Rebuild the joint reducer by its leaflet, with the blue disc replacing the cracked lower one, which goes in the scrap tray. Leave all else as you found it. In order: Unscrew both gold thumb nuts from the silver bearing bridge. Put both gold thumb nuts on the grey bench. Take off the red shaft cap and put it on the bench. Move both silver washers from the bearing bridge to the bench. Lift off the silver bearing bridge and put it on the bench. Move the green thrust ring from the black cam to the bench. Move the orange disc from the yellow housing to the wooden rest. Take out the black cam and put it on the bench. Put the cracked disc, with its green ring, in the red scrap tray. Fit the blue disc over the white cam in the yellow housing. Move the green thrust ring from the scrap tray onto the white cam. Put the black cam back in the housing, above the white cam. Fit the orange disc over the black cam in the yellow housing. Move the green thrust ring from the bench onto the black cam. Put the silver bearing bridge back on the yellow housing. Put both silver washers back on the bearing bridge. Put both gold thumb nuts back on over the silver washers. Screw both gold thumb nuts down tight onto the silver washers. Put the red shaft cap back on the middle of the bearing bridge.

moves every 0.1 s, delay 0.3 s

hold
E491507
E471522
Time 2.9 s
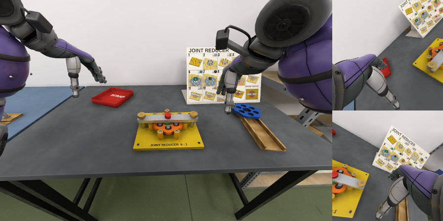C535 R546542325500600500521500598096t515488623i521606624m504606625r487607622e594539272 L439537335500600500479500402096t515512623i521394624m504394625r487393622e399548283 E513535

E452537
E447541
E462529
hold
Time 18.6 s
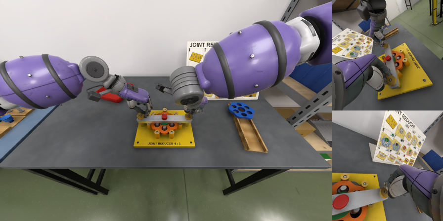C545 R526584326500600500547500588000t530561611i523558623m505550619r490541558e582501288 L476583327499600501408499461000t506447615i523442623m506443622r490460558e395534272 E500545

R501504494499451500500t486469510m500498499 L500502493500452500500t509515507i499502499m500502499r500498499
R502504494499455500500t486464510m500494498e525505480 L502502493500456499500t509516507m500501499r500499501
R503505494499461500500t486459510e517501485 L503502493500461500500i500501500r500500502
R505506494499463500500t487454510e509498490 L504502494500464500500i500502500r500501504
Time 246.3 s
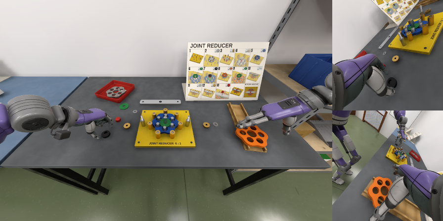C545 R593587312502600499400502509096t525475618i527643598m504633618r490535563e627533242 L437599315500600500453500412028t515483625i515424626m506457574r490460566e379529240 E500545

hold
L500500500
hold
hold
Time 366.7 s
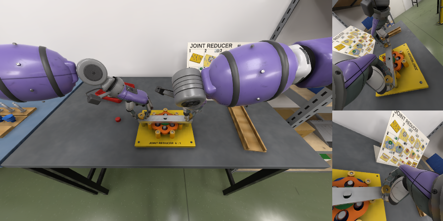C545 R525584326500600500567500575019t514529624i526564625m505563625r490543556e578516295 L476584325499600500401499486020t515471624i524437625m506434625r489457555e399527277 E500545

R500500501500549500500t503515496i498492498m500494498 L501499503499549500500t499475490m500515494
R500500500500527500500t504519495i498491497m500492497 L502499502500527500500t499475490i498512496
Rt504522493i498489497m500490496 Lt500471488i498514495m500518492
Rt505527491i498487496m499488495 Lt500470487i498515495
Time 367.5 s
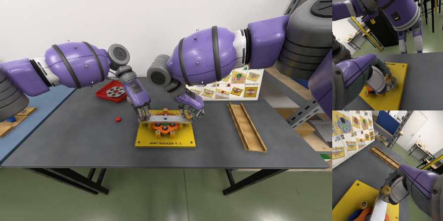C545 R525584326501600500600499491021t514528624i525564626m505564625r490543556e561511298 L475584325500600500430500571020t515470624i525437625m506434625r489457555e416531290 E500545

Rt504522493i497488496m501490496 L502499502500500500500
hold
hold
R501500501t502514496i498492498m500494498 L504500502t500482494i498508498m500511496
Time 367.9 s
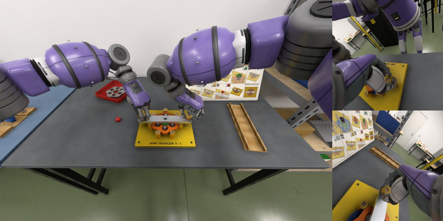C545 R525584326501600500600499491021t515528624i525564626m505564625r490543556e561511298 L475584325500600500430500571020t515470624i524437625m506434625r489457555e416531290 E500545

R501499501500500501500t500503500i500499500m499499500 L505500502t500497499i500501499m500502499
Rt500499500i500501500m499501500 L505500502t500501500i500499500m500499500
R501500501500497500500t500499500i500501500m500501500e499496499 L504501502500496500500t499501500i500499500m500498500
R501500500500478500500t500499499i500502499m500502499e506490496 L503501501500477500500t499501500i499499500m500497500
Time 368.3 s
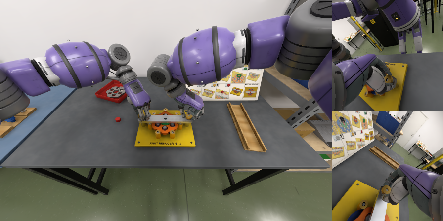C545 R525584326501600500600499491022t515528624i524564626m506564625r490543556e561510298 L476584326500600500430500571021t515471624i524436625m507434625r489457555e416531290 E500545

R500500500500456500500t500499500i500503500m500503500 L501500500500456500500i500498500m500497500e465496478
R500499499500445500500t500494500i500508500m500508500r500499503 L500499499500445499500t499506500i500493500m500493500r500501503
R500499499500445500500t500493500i500508500r500499505e530487488 L500499498500445499500t500508500i500491500m500495500r500501505e463489470
R501500500500450500500t500495500r500499505 L501499499500449499500t500508500i499494500r500500506
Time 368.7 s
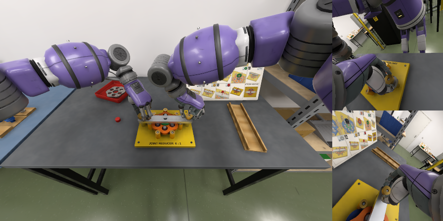C545 R525584326500600500599500513027t515525624i524566625m506566625r490543556e564507296 L477584326499600500416499554028t515475624i524433625m507431625r489457555e409530285 E500545

R500500500500456500500i499502500r500499505 L501499500500455499500t500503500r501501505e481478480
R500500500500460500500r500499505 L500500500500459500500t500499500i500501500r501501505
R500500499500463500500t500501500r500499504e532499485 L500499499500462500500r501501504
R500499499500464501500r500499503e535507484 L501499499500464499500r500501503
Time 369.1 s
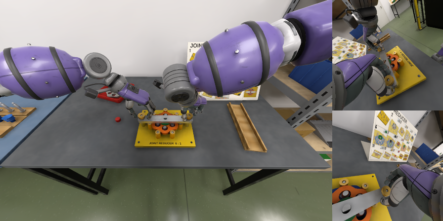C545 R525584326500600500555500583041t515518624i524575625m506574625r490542561e578503291 L477584326499600500404499472042t515482624i524425625m507426625r489458561e398523275 E500545

R500500500500465501500 L501500500500465499500
R501501501500463500500 L500501500500462500500
R501500501500460500500 L500500501500459500500e510496510
R501500500500461501500 L500499501501460500500
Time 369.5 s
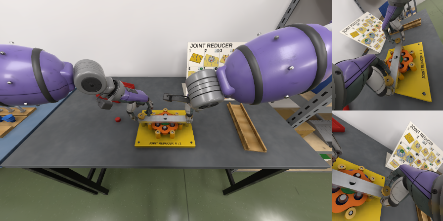C545 R525584326500600500503500600040t515519624i523574626m506574625r490540566e592506285 L477585326500600499432499427040t515481624i524426625m507426625r490460566e397517273 E500545

R501500500499463501500 L500499501501462500500
R501500500499466500500 L500499501500465500500
R500500501500467500500e503499496 L500500501500466501500e526496520
R500500502500469500500e505507498 L500500501500468501500
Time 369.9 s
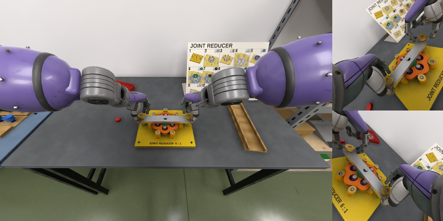C545 R525584326500600500454500589040t515519624i523574626m506574625r490540566e602507278 L477584326501600500477500403040t515481624i524426625m507426625r490460566e402516278 E500545

R501500502500470500500e509522500 L501500500499469501500
R500500501500470500500e509535503 L500501499499469501500
R501500501500466500500e506542507 L500501500500466501500
R501501500500459500500e496543512 L500501500500459500500
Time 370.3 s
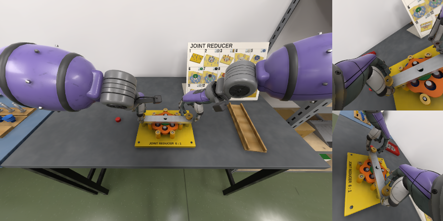C545 R525584326501600500418500558040t515519624i523574626m506574625r490540566e605510276 L477584326501600501525500403040t515481624i524426625m507426625r490460566e413515286 E500545

R500500500500452501500 L501500500499453500500e539496516
R499501500499447500500 L500501500499448500500e545486513
R499500500500444500500 L500500500499445501500e546477508
R499500499500443500500 L500499500499444501500e540483505
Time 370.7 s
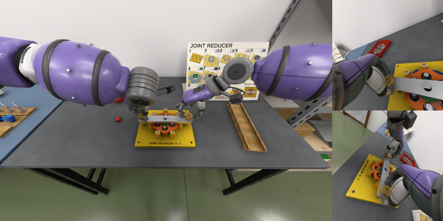C545 R525584326501600500400501507040t515519624i523574626m506574625r490540566e603527281 L477584326501600501572500431040t515481624i524426625m507426625r490460566e426515293 E500545

R499500499500448500500 L500498500500448500500
R499500500500468499500 L500499500500469500500
L500501500499490500500
hold
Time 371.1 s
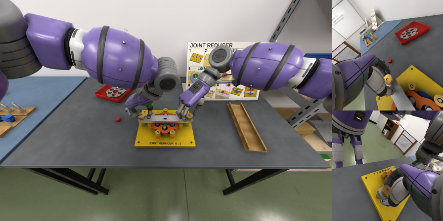C545 R525584326499600500426499433040t515519624i523574626m506574625r490540566e587530292 L476584326500600500600500504040t515481624i524426625m507426625r490460566e442510296 E500545

hold
hold
Rt500501500i500499500 Lm500501500
Rt500506500i500493500m501494500 Lt500495500i500505500m500506500
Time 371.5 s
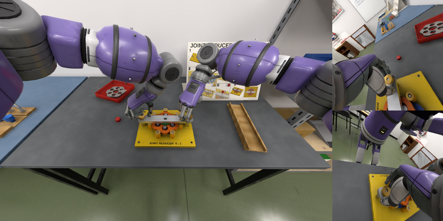C545 R525584326499600500439499421040t515519624i523574626m506574625r490540566e584530294 L477584326500600500598500522040t515481624i524426625m507426625r490460566e442511296 E500545

Rt500511500i500488500m501489500 Lt500489500i500511500m500511500
Rt501508499i500496499m500496499 Lt501493499i499503500m500503499
Rt503527491i499487496m499487495r500500498 Lt502475492i498511497m499511495r500500498
Rt505544478i497479491m499481490r500500497 Lt505459480i497520492m499520490r500500497
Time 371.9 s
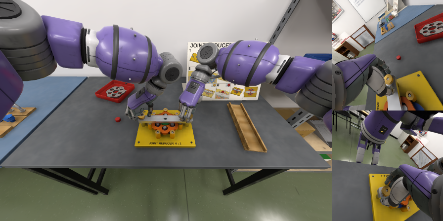C545 R525584326500600500439500421033t515522624i524571626m506571625r490540566e584530294 L477584326500600499598500521034t515478624i524429625m507429625r490460566e443511296 E500545

Rt507551469i496473489m499476488 Lt507452471i497527489m499526487
Ri496473488m499476487r500500497 Lr500500497
Rt508550468i498471487m499475487r500500497 Lt507452470i496529488m501527487r500500497
Rt505549469m502477488 Lm506522489
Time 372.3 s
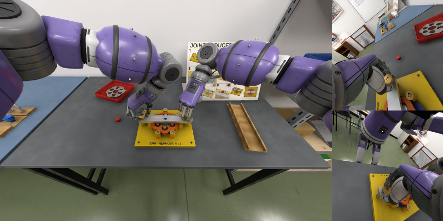C545 R525584326500600500439500421021t515530623i523565625m506565624r490540564e584530293 L477584326500600499598500521022t515469623i524433625m506433624r490460563e442511296 E500545

Rt503546473i497473488m501478489r500500497 Lt504455473m506521490r500500497
R500500499500514500500t501541479i496479492m500482492 L499499500501514500500t502458476i497526490m503521490e497491497
R500500499500536500500t500535484i495484495m501485494r500501497 L499500502501536500500t501461479i499525491m502518492r500499497
R500500499500551500500t500528489i494489496m500488495 L499500501500551500500t499465483i500522493m504515494
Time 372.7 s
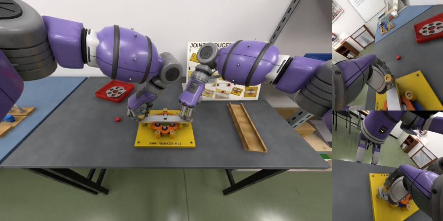C545 R525584326500600500439500421019t518530624i525564625m504563624r490540561e584530294 L477584325500600499598500521019t518468623i522432625m503436624r490460560e443511296 E500545

R499501500500555500500t501521492i496491497m501490496r500501498e540492471 L499500501500555500500t499468485m505514494e472485489
R499501501500554501500t502517495i497493498m501492497r500501498 L500500502500555499500t500471488i498519494m502514494r500499499
R499500501500549501500t502516495i497494498m500493497e527485475 L500500502500550499500t503474490i498514496m501513495
R500501501500545500500t503522493i497490497m500489496r499501499e517477482 L500500501500545500500t505477492i498511496m500511496r500499499
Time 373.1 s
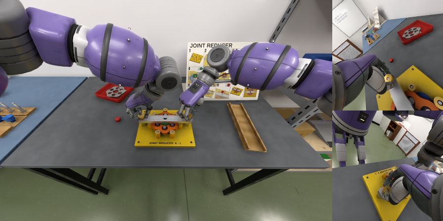C545 R525584326501600500407501464020t514529624i525564625m505565625r490541557e599529285 L476584326500600500595500468020t514469623i524433625m505435625r490459557e435505293 E500545

R500501502500541500500t504530488i497486495m500486494 L500500501501541500500t507479493i498509497m500510496r500499499
R500500501500537501500t504536484i497482494m500483493 L501500501500537499500t507480494
R500500501500536501500t505540480i497480492m499481491e500483496 L501500502500535499500t507476492i498511497m500511496e465509484
R500501501500537500500 L501500502500536499500t507470489i498513496m500513495
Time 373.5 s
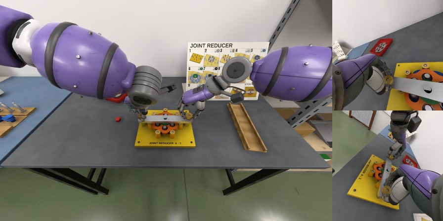C545 R525584326501600500406501534021t515529624i524564625m506565624r490542556e607520277 L477584326499600500550500413020t509471623i524436625m506434625r490458556e422503287 E500545

R500501501500538500500t505539482i497481493 L501500501500537499500t508467486i497514495m500514494
R500500502500539500500t505537483i496482494m500482492 L501500501500538499500
R501500502500539500500t505535484i496483494e485499515 L502500501500539499500t508468487
R501500502501541500500t505532486i496485494m500484493 L501500501500540499500
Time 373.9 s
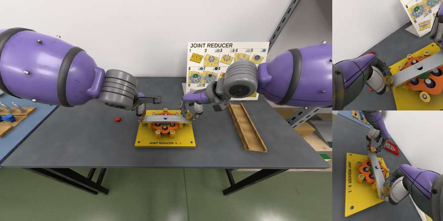C545 R525584326501600500436501577020t514530623i525564625m505565624r489543555e606516277 L477584326500600500498500400020t511471624i524436625m506435625r490457556e408507280 E500545

R501501502501539500500t504528489i497487495m500486494e474496521 L501500501499538499500e493499492
R501501502500536500500t503526490i498488496m500488495 L502500502500535500500t508469487i498513495m500512495
R501500502500533500500 L502500502500532499500e495511499
R501501501500531500500 L502500502500531499500e491528501
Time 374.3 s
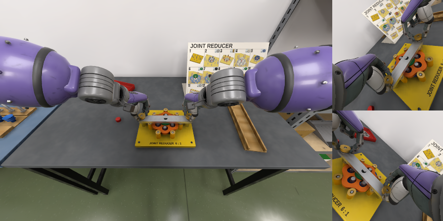C545 R525584326500600500489500599020t515529624i524564625m506565624r489543555e598516284 L476585326499600500444500417021t512471624i523436625m506435624r490457556e401507273 E500545

R501501501499533500500t503528490i497487496m500487495 L502500501499533499500e493539505
R501500501499539500500t503530488i497486495m499486494e467499517 L503500501499538500500t505467486i498515495e499544509
R501500501499543500500t504532487i497485495m499485494 L503500500499543499500t504466485
R501501500499548500500m499486494e458491514 L503500500499548499500t503465485i498516495
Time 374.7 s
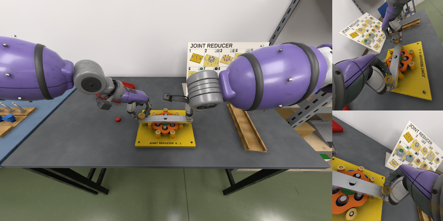C545 R525584326500600501542499591021t515529624i524564625m506565624r489543555e587516291 L476584326499600500409499458021t516472624i523435625m506437624r490457556e398516274 E500545

R502501500499553500500e456480510 L503500499499554499500t503466485i497517494
R501501500499555499500e455477506 L503500499499556499500t502467486
R501500500500554499500e466489504 L503500499499554500500
R501500500500536500500 L503499498499536500500
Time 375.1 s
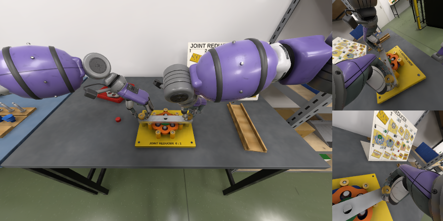C545 R525584326499600500586500551020t515529624i524564625m505564624r489543555e570512297 L476584326499600501401499516020t516471624i524435625m506436624r490457556e405528282 E500545

R501500499500513500500 L503499498499514500500
R501500499
Rt503531487i497486495 L502500498499500501500t501468487i498516494m500511496
hold
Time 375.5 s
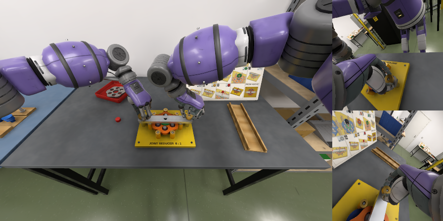C545 R525584326500600500600500491020t515529624i524564625m505564624r489543555e561510298 L476584326501600501429500571021t516471624i524435625m506436624r490457556e416529289 E500545

Rt502525491i498489496m500489495 Lt501474490i498513496m500509497
R501501499499499501500t501510498i500496499m500496499 Lt501490498i498505499m500504499
R502501498t500499500i501500500m500501500 L502500497t501500500i499499500m500500499
Rt500499500i500501500 Lt501501500i499498500m500499500
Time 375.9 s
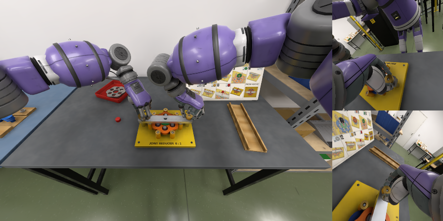C545 R525584326501600501600499490021t515529624i523564625m505564624r489543555e561510298 L476584326500600501430500571021t515471624i525435625m506436625r490457556e416529290 E500545

R501501499500497500500t500499499i500502500m500502500e501497499 L502501498499497500500t501501499i500497500m500498500
R500501499500479500500t499500499i500503500m500503500e503488496 L501501498499479501500t501500499i500497500m500497500
R500501500500458501500t499496499i500505500m500506500r500500501 L500501498499458501500t501504499i500495500m500494500r500500501
R500500499500446501500t499493500i500507500m501508501r500499505e524485490 L500499498500447500500t500506500i500494500m500493500r500501505
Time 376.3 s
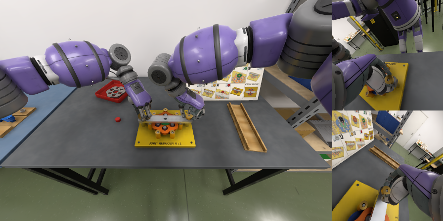C545 R525584326500600500600500491025t516525624i524565625m505565624r489543555e561509298 L476584325500600501430500571026t515475624i523433625m506435624r490457556e416529289 E500545

R500499499500445500500i500506500m501506501r501498507 L501499499500445499500t500506501m500494501r500503506
R500499499500450500500t500497501r501498507e530489487 L501499500500449499500t499503501m501496501r500503507
R500500500500455500500r500499505 L500500500500454499500r500501505e481480480
R500500500500459500500t501501500r500500503 L500499500500458499500t500499500r500500504
